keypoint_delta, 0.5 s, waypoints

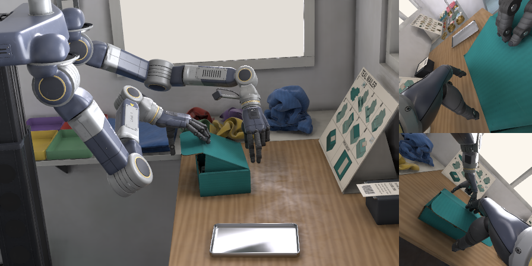R -73 687 1772, 31 95 2, 95 -31 7, 96, tips 15 -10 124, 21 104 125, 4 104 125, -13 104 122, -28 100 105. L 118 733 1798, 0 100 0, -14 0 99, 96, tips 15 12 123, 23 -102 125, 7 -106 125, -10 -40 66, -21 -39 59. Base. Camera 810, -2 34 94, 100 6 0

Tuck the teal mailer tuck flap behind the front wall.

R500500500t500500500i500500500m500500500r500499500l499503498 L499506500500500500501500500t500500500i500496498m500500500r500500500l500500500 B500500500
